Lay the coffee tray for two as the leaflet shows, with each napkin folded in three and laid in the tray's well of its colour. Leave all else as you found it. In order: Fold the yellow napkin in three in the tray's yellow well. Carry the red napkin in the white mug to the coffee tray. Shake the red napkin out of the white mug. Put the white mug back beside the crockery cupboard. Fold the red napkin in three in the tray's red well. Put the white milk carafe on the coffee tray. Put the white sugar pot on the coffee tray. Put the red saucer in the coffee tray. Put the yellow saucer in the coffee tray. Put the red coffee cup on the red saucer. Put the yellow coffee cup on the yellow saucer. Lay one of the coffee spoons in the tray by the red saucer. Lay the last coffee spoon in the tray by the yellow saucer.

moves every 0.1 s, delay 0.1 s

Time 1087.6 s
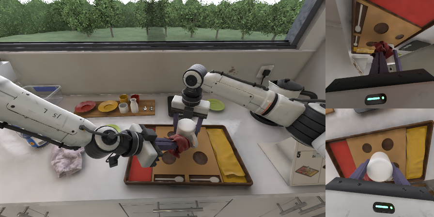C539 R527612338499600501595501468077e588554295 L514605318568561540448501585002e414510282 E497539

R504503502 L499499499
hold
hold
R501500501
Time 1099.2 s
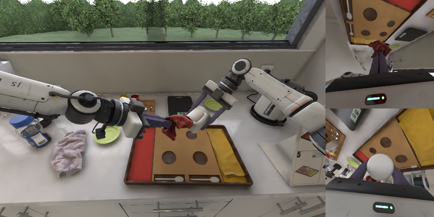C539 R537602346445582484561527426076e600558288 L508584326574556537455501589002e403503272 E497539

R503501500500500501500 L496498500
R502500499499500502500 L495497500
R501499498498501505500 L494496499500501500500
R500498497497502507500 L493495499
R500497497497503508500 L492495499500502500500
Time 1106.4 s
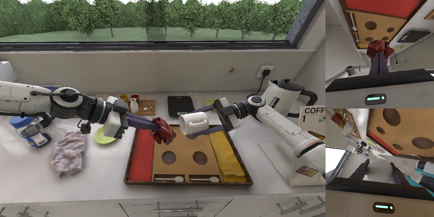C539 R530598338404528490522545413076e610578271 L497588325576559526468500595002e394510269 E497539

R503488502514500505500 L506514504499500502500
R502488502514500506500 L506514504500500502500
R502489501514501506500 L506514503500500503500
R503488501514501505500 L507514503499500503500
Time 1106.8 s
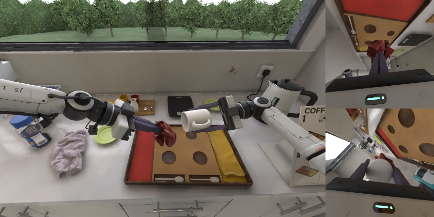C539 R531593339402521496517564425076e611580268 L500595327574562525468500595002e399511274 E497539

R503489502513500505500 L507514504499500503500
R501490502513500505500 L507514504499500503500
R500492501514501505500 L507513504
R501492501514501506500 L508513503500500502500
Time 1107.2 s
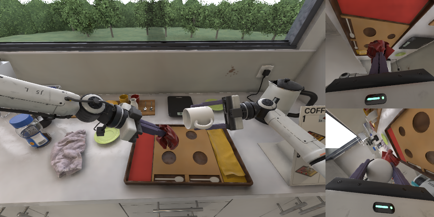C539 R532588340401514501511580441076e612583266 L503601329571566524468500595002e405512278 E497539

R501492501514500506500e499504496 L508513503500500503500
R500493501514500505500 L508513503499501503500
R500494501514501505500 L508513504499501503500
R499493501514501505500 L509513503499500502500
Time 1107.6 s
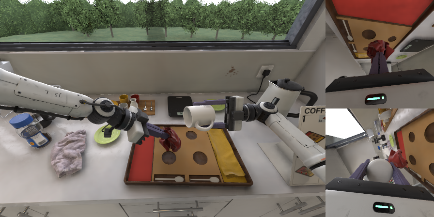C539 R532586341400506504504591460076e611585264 L507607330569569523469500595002e412513282 E497539

R499494501514501505500 L508512503500500502500
R499494500514500505500 L506512502500500503500
R499495500514500505500 L504512502499500503500
R499495501513501505500 L503512502499500502500
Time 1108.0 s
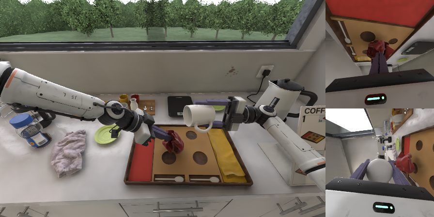C539 R532583341400497505496598481076e608589263 L510612331566572522469500595002e418515285 E497539

R499496501513501505500 L500512502499500502500
R499495500514501505500 L498512500499500503500
R498496499514500505500 L496511499499501503500
R498497500514500506500 L495511499500501503500
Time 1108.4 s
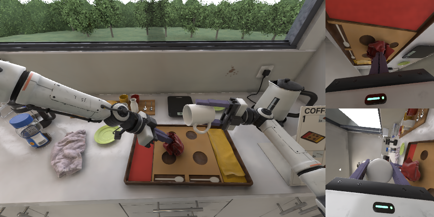C539 R531581341401488504488599502076e604592264 L510618332564574520469500595002e421516287 E497539

R497497500514500506500 L493511499500500503500
R497497500514501505500 L492510499499500502500
R497497499513501504500 L492509499499500502500
R497497499512501504500 L492509499499500503500
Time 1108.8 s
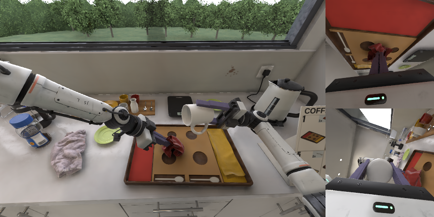C539 R530580341402479502480595524076e599595265 L507622331561577519469500595002e421517287 E497539

R498497500509500504500 L495507499
R499499500505500502500 L497505499
R500499500502500501500
L499500500
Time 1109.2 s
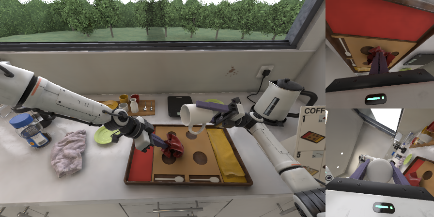C539 R529579341403475499476591535076e596595266 L504625331559578519469500595002e422518288 E497539

R500499500500500500500
hold
hold
hold
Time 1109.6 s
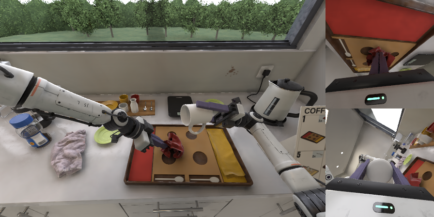C539 R530579341403475499476591535076e596595266 L504625331559578519469500595002e421518288 E497539

L500500500500500500528
hold
hold
hold
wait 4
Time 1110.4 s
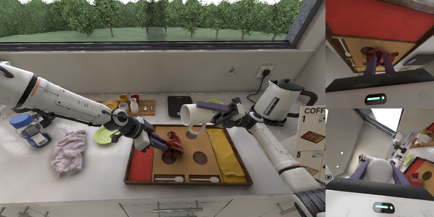C539 R530579341403475499476591535076e596595266 L504625331559578519469500595030e422518288 E497539

hold
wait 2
L499497499
L497494498500500500506
L494489498
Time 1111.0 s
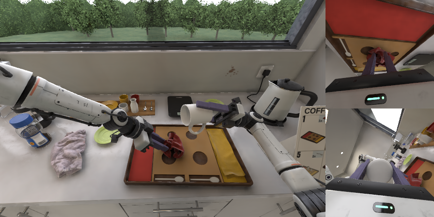C539 R530579341403475499476591535076e596595266 L504624331559578519469500595030e421517287 E497539

L492485497500500500514
L492481497501500498500
L494479498501501495512
L497477498502501490500
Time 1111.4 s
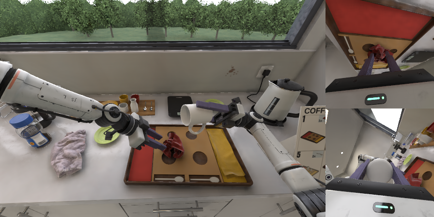C539 R530579341403475499476591535076e596595266 L501616330562576520470500595056e414513283 E497539

L500475498504500486512
L501473499505500485500
L502472500505500484512
L504473500505500484500
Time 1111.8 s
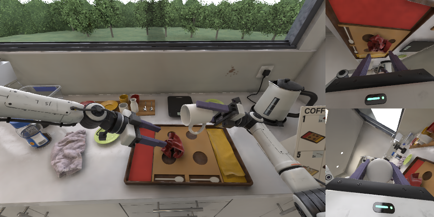C539 R530579341403475499476591535076e597595266 L502604329577559524470500595080e397524277 E497539

L506474500505500484508
L510474501504500485500
L513474502504500486508e488531492
L517475502504500486500e495531496
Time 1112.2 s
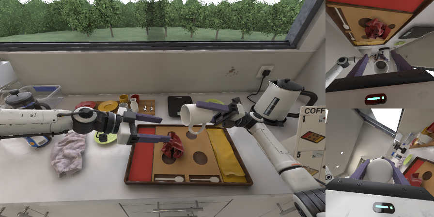C539 R530579341403475499476591535076e597595266 L506593330588539528470501595096e388538272 E497539

L519476502504500486504
L518476503504500487500
L516478502504500488504
L512484501503500491500
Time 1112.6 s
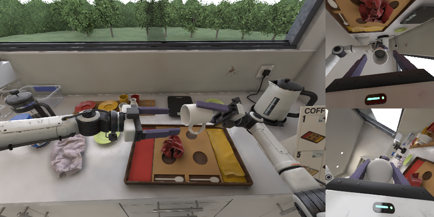C539 R530579341403475499476591535076e596595266 L514583331593521529470501595104e388551271 E497539

L507490501502500494500
L504494500
hold
L500500499500500499500
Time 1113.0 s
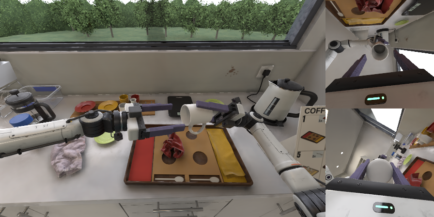C539 R530579341403475499476591535076e596595266 L516580331594515530470500595104e389555271 E497539

L500500500
hold
hold
hold
L503501500
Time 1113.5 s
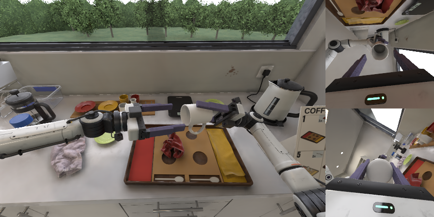C539 R530579341403475499476591535076e596595266 L516580331594514530470501595104e389556271 E497539

L507502502
L512502504
L517503505
L521504506
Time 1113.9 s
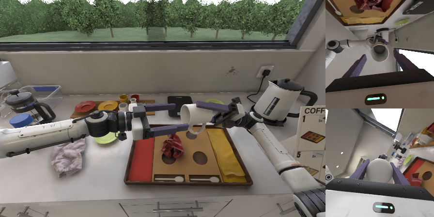C539 R530579341403475499476591535076e596595266 L521581333595514529470501595104e393557274 E497539

L522504507500499500494
L521504506
L519503505
L514502504
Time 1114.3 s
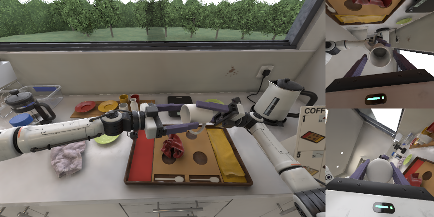C539 R529579341403475499476591535076e596595266 L530582336594514530470501595098e401559279 E497539

L509502503
L504501502
hold
hold
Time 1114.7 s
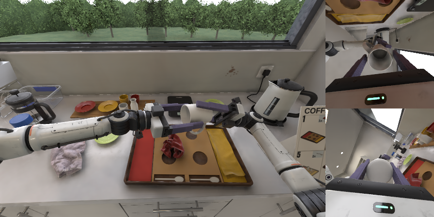C539 R530579341403475499476591535076e596595266 L533583337594514530469501595098e403560281 E497539

hold
L500500499500500500460
L500500499500500500460
L500500500500500500460
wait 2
L500500499500500500460
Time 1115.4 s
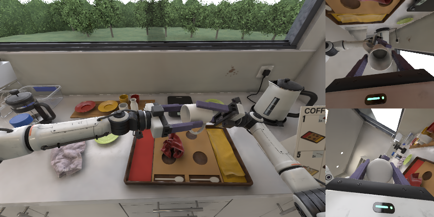C539 R530579341403475499476591535076e596595266 L533583337594514530469501595079e403560281 E497539

L500500499500500500490
L500500500500501500490
L500500500500501500490
hold
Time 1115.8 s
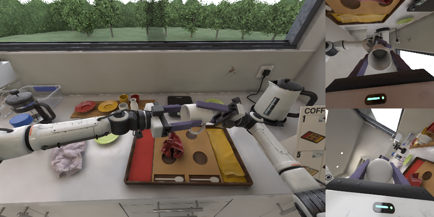C539 R530579341403475500476591535076e597595266 L533583337594514530470501595079e403560281 E497539

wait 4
R500499499500500500528
hold
hold
hold
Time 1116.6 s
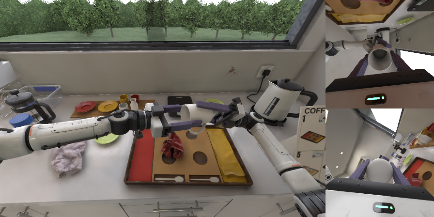C539 R530579341403475500476591535099e597595266 L532584337594515529470501595079e403560281 E497539

R499501500
hold
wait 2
R502501500 L496498498
R504501500 L492497497
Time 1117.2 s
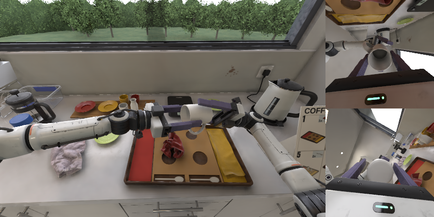C539 R529579341403475499476591535104e597595266 L532583336594515529470501595079e403559281 E497539

R506502500 L485495495
R508502500 L478493493
R509502500 L475492492
R509501500500500499496e506495501 L475493492500500500500
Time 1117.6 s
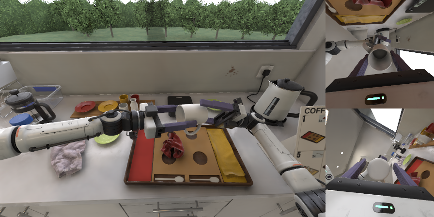C539 R532580341403475500476591535104e597595266 L525581334594515530470501595079e395557276 E497539

R507502500500500495500e511493499 L476495492501502504500
R505502500499501491492 L476498491501505509500
R504502499498502488500 L476500492502507513500
R503501498498502487494 L476501492502507515500
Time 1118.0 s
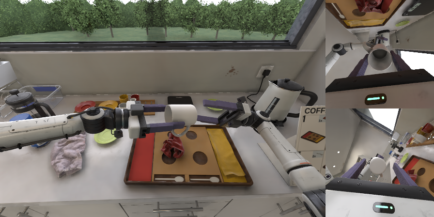C539 R535581341401484501485593534096e603592265 L514580330594523525475497597079e388544272 E497539

R502501499498502486500 L477501492502507515500
R502501500498502486492 L476501492502507515500e500457494
R502501499498502486500 L476501493501507515500
R501501498498501486496 L476501493501507515500
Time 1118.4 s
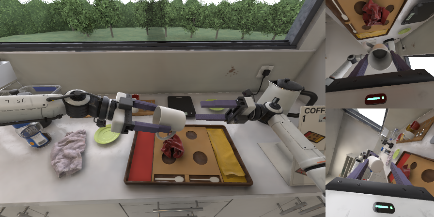C539 R536581341400505504506595531084e610586264 L503580326588544516487490599079e388525270 E497539

R501502498498501486500 L476502493502507515500
R501503498498502486496 L475503494502507515500
R500503498498502485500 L474505494502507515500
R499504498497502484496 L474507494502507515500
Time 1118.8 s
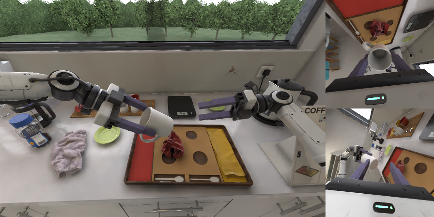C539 R537582340404527506528592528076e615580264 L492582323577563508501486599079e389514267 E497539

R498505497497502484500 L474509494502507515500
R498505497498502484500 L474510494502507515500e503490498
R498505497498502483500 L474511494502507515500e501495499
R498506497498502483496 L473511494502507515500e500498499
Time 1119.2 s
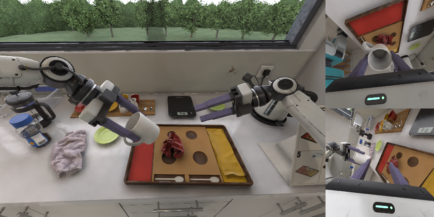C539 R536584339414550508550583523072e617573267 L480586320561579503515485598079e391509265 E497539

R498506497497502484500 L472511494502507515500e500499499
R498505497497502484496 L472510494502507515500e500500499
R497505497498502483500 L472510494501507515500e500501500
R497506496498502483496 L473510494501507514500e500502501
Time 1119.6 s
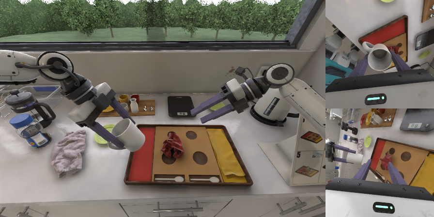C539 R535587338430571508571568518064e615567273 L468591318541591500529487595079e391509265 E497539

R497506496497502484500 L474511495501507514500e500502502
R496506496497502484496 L475512495502507514500e500503503
R495505495498502483500 L478513496502506511500
R495506495498502483496 L480515496501504509500
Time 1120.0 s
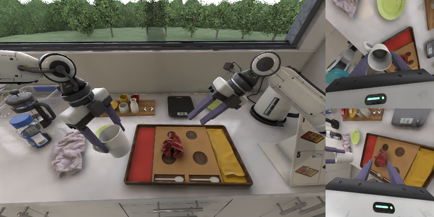C539 R533590336450586507586549513056e610562281 L456597316521598499541492591079e390510266 E497539

R495506495497502484500 L481517496500503508500e499506502
R494506495497502484496 L483517497500504508500e497511503
R494506495498502483500 L483517498501504508500e498509503
R494505495498502484496e478483517 L484517498501503507500e499508503
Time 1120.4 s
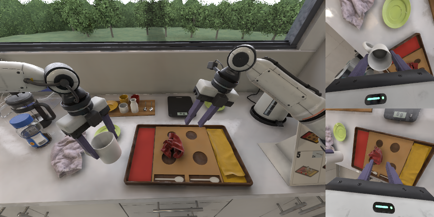C539 R531592334473596504596526509048e600558289 L448604314508600499547498588079e390514267 E497539

R495504495498502486500e483479514 L488518498501503505500e499509504
R496504496498501489496e486480511 L492520498500502504500e499512504
R496503497499501492500e488485508 L495520499e500512505
R497503498499501494500e491490505 L498518500
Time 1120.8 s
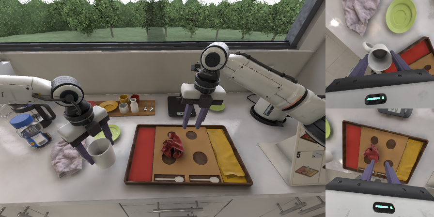C539 R529595332493600502600507506040e593550294 L443613314500600499550500587079e390519269 E497539

R498502498499500496500e495491503 L500513500
R499501499500500498500e497493502 L501509499
R499500500500500499500
hold
